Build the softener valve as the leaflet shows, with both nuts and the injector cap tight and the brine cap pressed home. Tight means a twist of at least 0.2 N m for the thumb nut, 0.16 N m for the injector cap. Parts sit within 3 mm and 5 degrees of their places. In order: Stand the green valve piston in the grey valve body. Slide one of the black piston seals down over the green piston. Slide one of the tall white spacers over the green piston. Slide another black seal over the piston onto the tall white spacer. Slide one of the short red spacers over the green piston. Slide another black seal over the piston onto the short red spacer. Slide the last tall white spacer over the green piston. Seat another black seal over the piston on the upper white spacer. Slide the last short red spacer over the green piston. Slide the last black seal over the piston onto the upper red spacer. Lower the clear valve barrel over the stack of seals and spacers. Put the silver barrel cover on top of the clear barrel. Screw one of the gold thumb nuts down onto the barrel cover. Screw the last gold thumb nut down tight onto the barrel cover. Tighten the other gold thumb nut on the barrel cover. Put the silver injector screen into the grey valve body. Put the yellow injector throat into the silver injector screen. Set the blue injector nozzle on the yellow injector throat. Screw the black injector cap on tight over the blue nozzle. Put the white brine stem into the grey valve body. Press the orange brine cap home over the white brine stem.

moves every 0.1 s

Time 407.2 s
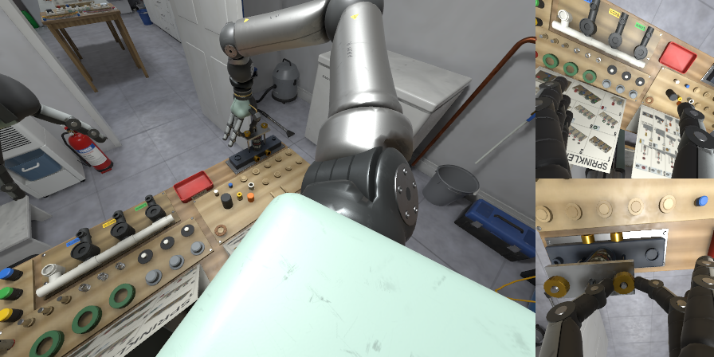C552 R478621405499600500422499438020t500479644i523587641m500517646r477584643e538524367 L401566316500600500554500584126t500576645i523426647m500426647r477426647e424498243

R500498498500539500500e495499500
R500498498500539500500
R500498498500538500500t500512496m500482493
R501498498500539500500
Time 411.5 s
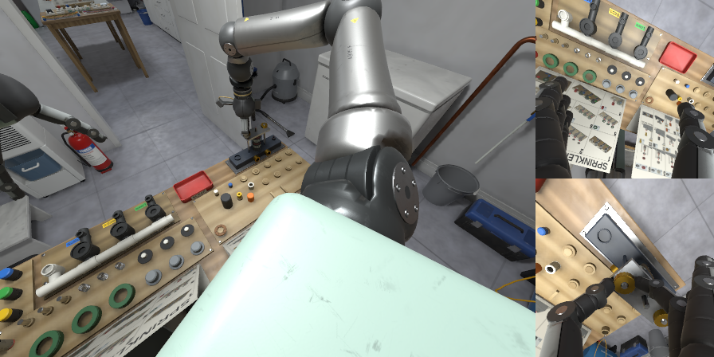C552 R477621405500600500501500600021t500479644i523587642m500518647r477585643e538527368 L401565316500600500554500584126t500576645i523426647m500426647r477426647e424498243

R501497498r500498502
R501498498t500499500i500499501m500500499r500499500
Rt500497500i500503498m500503499r500503498
Rt500496500i500502499m500503499
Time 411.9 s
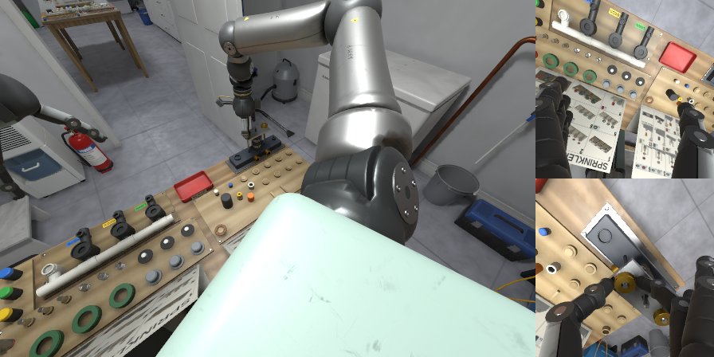C552 R477621405500600500501500600026t500477644i523588641m500521647r477582645e538527368 L401565316500600500554500584126t500576645i523426647m500426647r477426647e424498243

Rt500497500i500502499m500503499
Rt500499500i500506496m500502500r500507496
R501499498500498500500r500510493
R500498498500490500500i500510492r500515489
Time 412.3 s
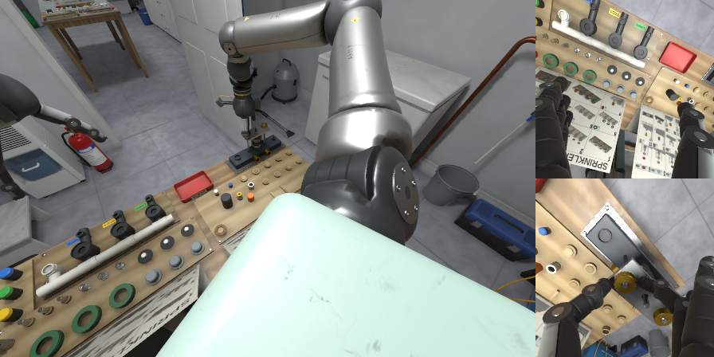C552 R478621405500600500500500600031t500475644i523591638m500524646r477586642e538527368 L401565316500600500554500584126t500576645i523426647m500426647r477426647e424498243

R500498499500481500500i500507495r500512492
R500499499501469500500r500510493
R501499498501459500500i500504497r500505496
R500498498500456500500t500500501i500505495r500506495
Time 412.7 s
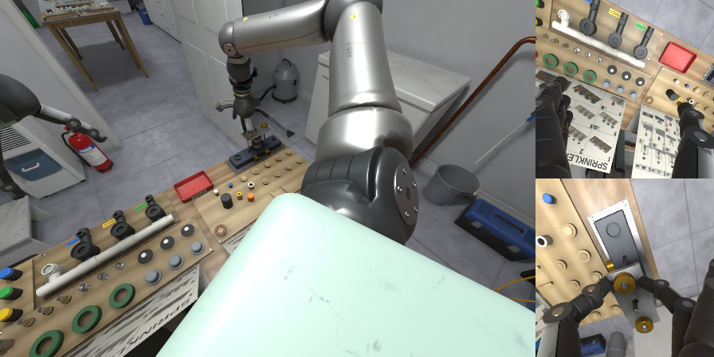C552 R477621405500600500457500590031t500475644i523597634m500524646r477598634e538524367 L401565316500600500554500584126t500576645i523426647m500426647r477426647e424498243

R500498498500455500500i500505495
R500499498500455500500
R501499498500456500500i500502498r500503497
R501499498500456500500
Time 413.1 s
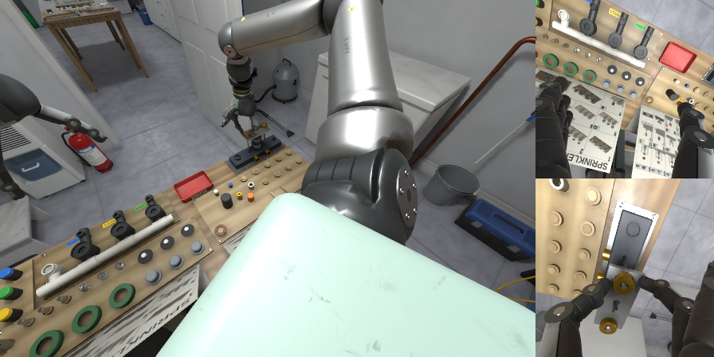C552 R477621405500600500414500550031t500475645i523598633m500524646r477601630e536521366 L401565316500600500554500584126t500576645i523426647m500426647r477426647e424498243

R500498498500456501500
R500498498500465500500i500502498r500503497
R501498499501475500500
R501499499500486500500
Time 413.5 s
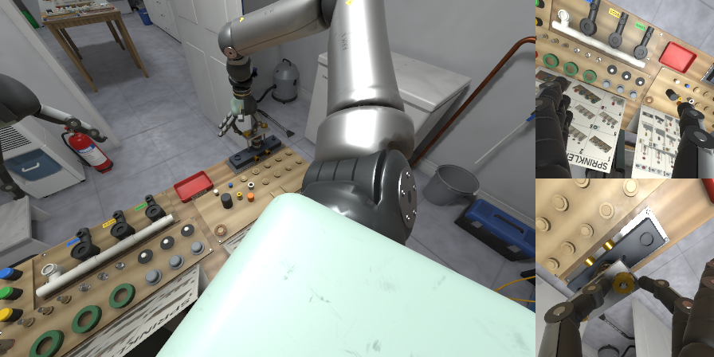C552 R477621405500600500400500491031t500475645i523596635m500524646r477600632e535518365 L401565316500600500554500584126t500576645i523426647m500426647r477426647e424498243

hold
hold
hold
R501499498t500503499i500507494m500499500r500502498
R501500498t500506499m500496500
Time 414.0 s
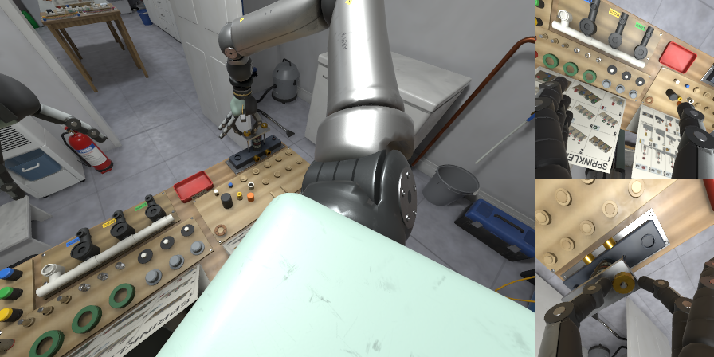C552 R477621405500600499401500487031t500475645i523596635m500524646r477600631e534518365 L401565316500600500554500584126t500576645i523426647m500426647r477426647e424498243

hold
R501499499t500505500m500496500
Rt500499500m500496500
Rm500496500
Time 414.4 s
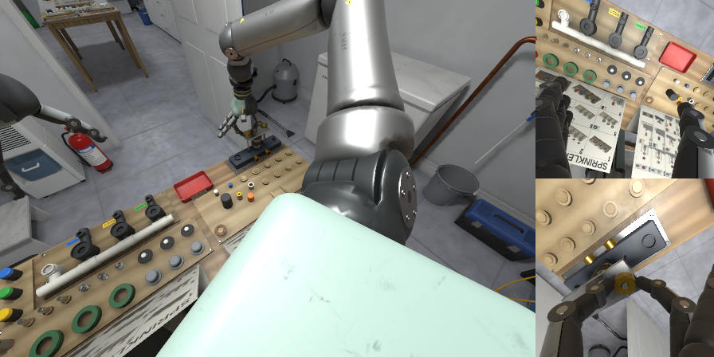C552 R478621405500600499401500487024t500479645i523601631m500520647r477600632e534518365 L401565316500600500554500584126t500576645i523426647m500426647r477426647e424498243

R500499499501503500500t500505499m500493498
R500499499501506500500t500516494i500499501m500480491r500500499
R501499499500510500500t500525489i500496504m500469483r500497503
R501499499500512500500t500526488i500493506m500467482r500494504
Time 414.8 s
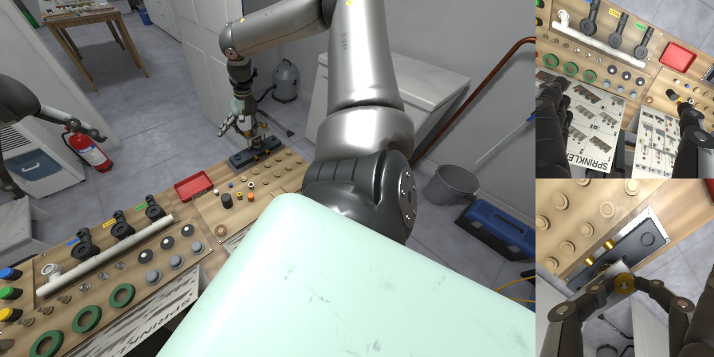C552 R478621405500600500400500496020t500480644i523599632m500518646r477597634e535518366 L401565316500600500554500584126t500576645i523426647m500426647r477426647e424498243

R500498499500511500500i500492506m500466482r500494504
R500498499500508500500i500494505r500494504
Ri500494504r500493504
Ri500494504r500493504
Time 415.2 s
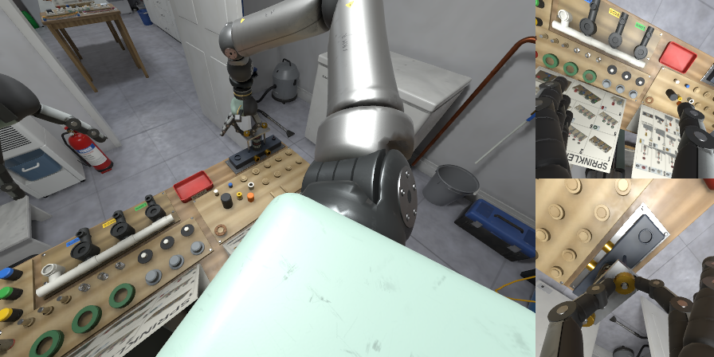C552 R478621405500600499400500507019t500480644i523592638m500518646r477590639e535519366 L401565316500600500554500584126t500576645i523426647m500426647r477426647e424498243

R500498499r500493504
Ri500496503r500493504
R500498499500502500500i500497502r500493504
R500498499500506500500
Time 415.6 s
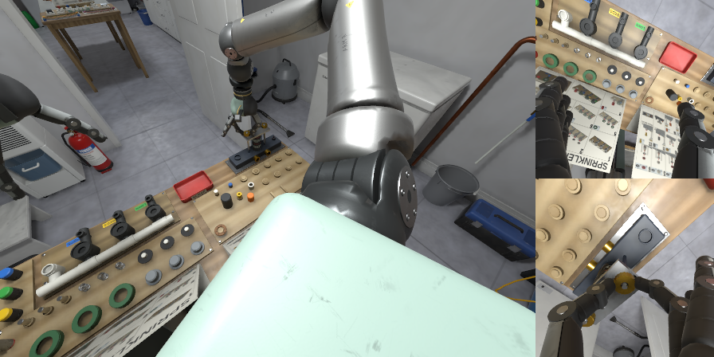C552 R478621405500600499400500508019t500480644i523587642m500518646r477582643e535519366 L401565316500600500554500584126t500576645i523426647m500426647r477426647e424498243

R500498499501509500500i500502499r500496502
R500498499501507500500i500502499
hold
Ri500501499r500499500
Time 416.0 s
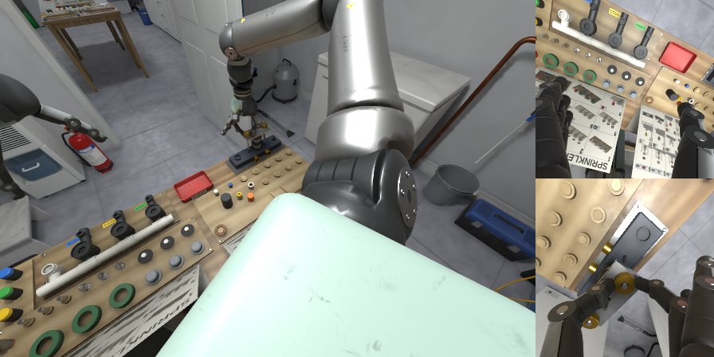C552 R478621405500600500401500516019t500480644i523588641m500518646r477579645e535520366 L401565316500600500554500584126t500576645i523426647m500426647r477426647e424498243

hold
R500498499500501500500
R500498499500505500500
R500498498500509500500
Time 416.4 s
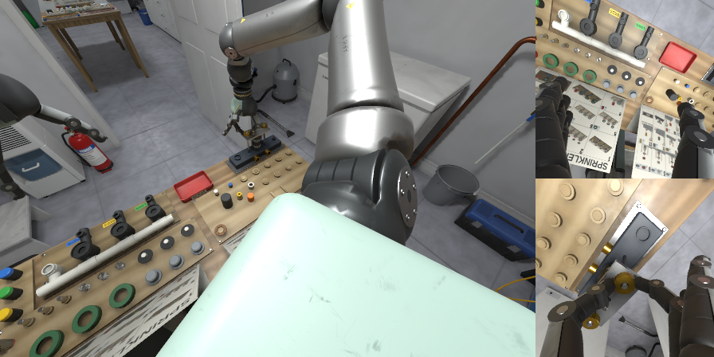C552 R478621405500600500402500517019t500480644i523584643m500518646r477578645e535520366 L401565316500600500554500584126t500576645i523426647m500426647r477426647e424498243

R500498498500507500500
hold
hold
R500498499500506500500
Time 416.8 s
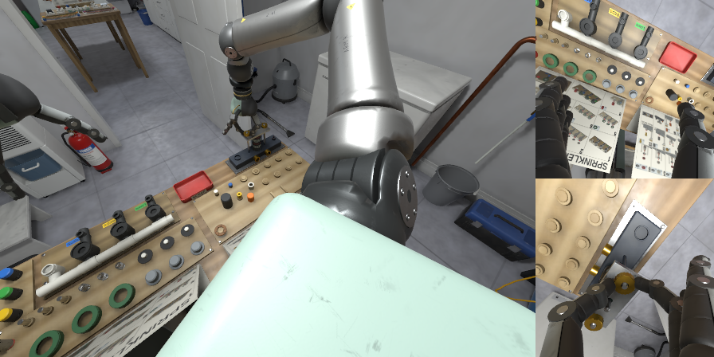C552 R478621405500600500403500524019t500480644i523584643m500518646r477578645e535520366 L401565316500600500554500584126t500576645i523426647m500426647r477426647e424498243

R500498499500510500500
hold
hold
R500498498501501500500
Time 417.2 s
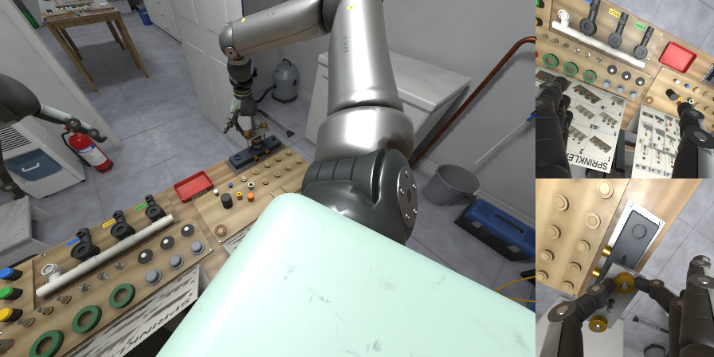C552 R477621405500600499405500532020t500480644i523584643m500518646r477578645e536520366 L401565316500600500554500584126t500576645i523426647m500426647r477426647e424498243

hold
R500498499500501500500
hold
hold
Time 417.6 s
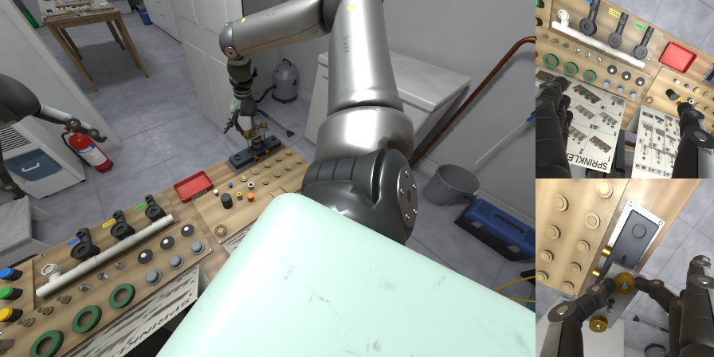C552 R477621405500600500406500533019t500480644i523584643m500518646r477578645e536520366 L401565316500600500554500584126t500576645i523426647m500426647r477426647e424498243

R500498499500505500500
R500498499500509500500
R500498499500508500500
hold
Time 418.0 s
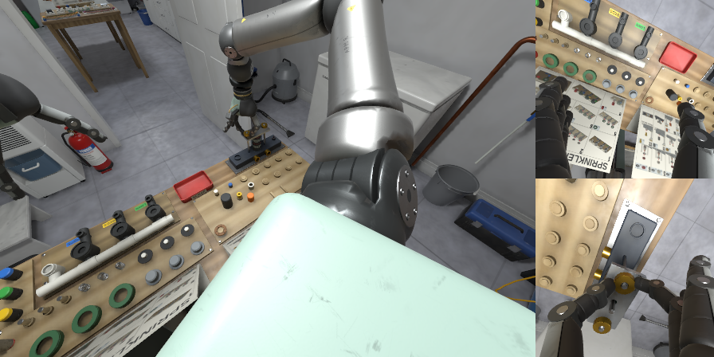C552 R477621405500600500409500541020t500480644i523584643m500518646r477578645e536521366 L401565316500600500554500584126t500576645i523426647m500426647r477426647e424498243

hold
R500498499500505500500
R500498499500509500500
R500498499501507500500
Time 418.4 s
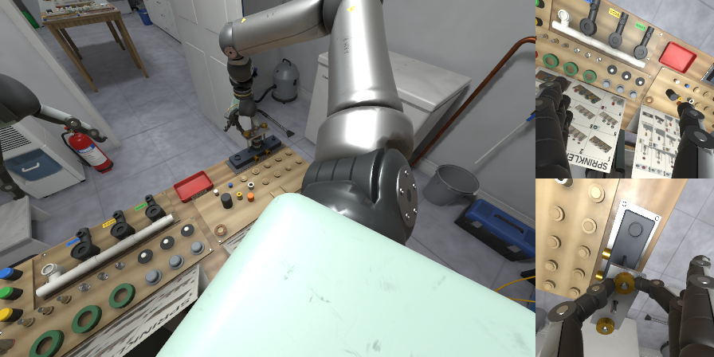C552 R477621405500600499411500545020t500480644i523584643m500518646r477578645e536521367 L401565316500600500554500584126t500576645i523426647m500426647r477426647e424498243

hold
hold
R500498499500506500500
R500498499500510500500
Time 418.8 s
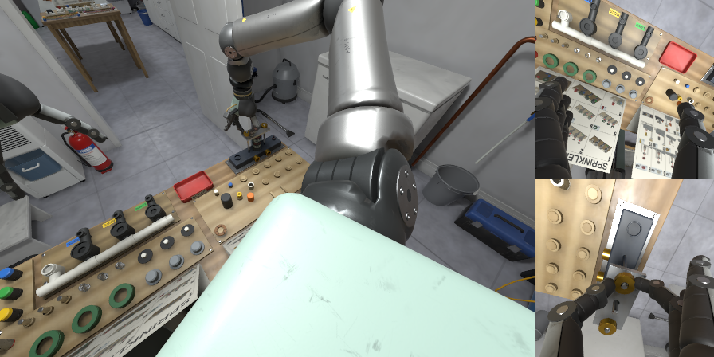C552 R477621405500600500413500549020t500480644i523584643m500518646r477578645e536521367 L401565316500600500554500584126t500576645i523426647m500426647r477426647e424498243

R500498499500507500500
R500498499500503500500
hold
hold
